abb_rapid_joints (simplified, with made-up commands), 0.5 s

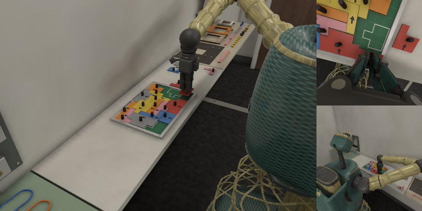R joints 123 51 60 138 102 73 -94, 492 -161 66, 0 0 -100, -12 -99 0, 12. Torso joints 505. Camera 242 836 657, 30 -76 -57, -93 -37 1
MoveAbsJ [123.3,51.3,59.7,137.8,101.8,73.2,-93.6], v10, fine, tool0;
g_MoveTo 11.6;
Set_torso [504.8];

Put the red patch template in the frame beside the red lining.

MoveAbsJ [121.4,50.9,58.1,137.8,98.7,71.6,-92.8], v60, fine, tool0;
g_MoveTo 6.8;
